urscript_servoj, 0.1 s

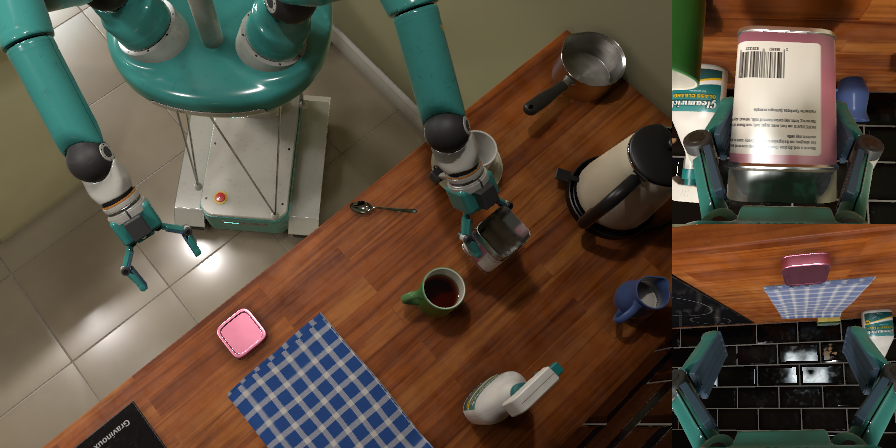R joints -20 40 87 6 14 -32, 656 48 133, 58 49 -65, -64 77 1, 96. L joints 32 20 88 -58 22 49, 546 613 129, 52 49 -70, -69 73 0, 73. Torso joints 534. Camera 888 349 1139, -32 -2 -95, -8 100 1
servoj([-0.3546, 0.6986, 1.5249, 0.1058, 0.2393, -0.5540]) # right
rq_move(1) # right
servoj([0.5662, 0.3554, 1.5420, -1.0042, 0.3806, 0.8621]) # left
rq_move(60) # left
set_torso([0.534])

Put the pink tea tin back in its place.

servoj([-0.3544, 0.6987, 1.5248, 0.1069, 0.2395, -0.5552]) # right
servoj([0.5325, 0.4172, 1.4566, -1.1286, 0.4957, 1.0764]) # left
rq_move(87) # left
